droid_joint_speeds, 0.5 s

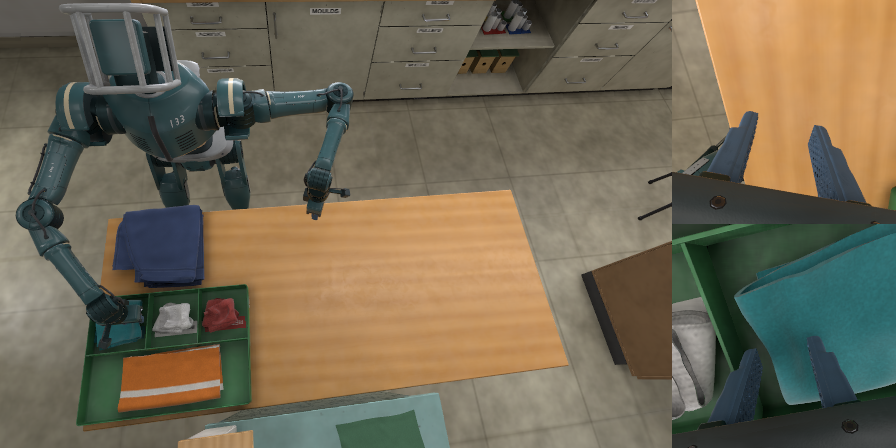R joints 82 19 -101 54 -90 75 -145, 595 -172 50, 1 -4 -100, 1 -100 4, 40. L joints 97 100 -98 121 -91 90 -88, 307 448 175, 1 0 -100, 94 -34 1, 44. Torso joints 414. Base. Camera 827 361 1323, -37 12 -92, 11 99 8

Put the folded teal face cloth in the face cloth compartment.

[0.09, 0.15, 0.06, 0.19, 0.04, 0.01, 0.20, 0.64, 0.00, 0.00, 0.00, 0.00, 0.00, 0.00, 0.00, 0.60, 0.000, 0.000, 0.000, 0.000]
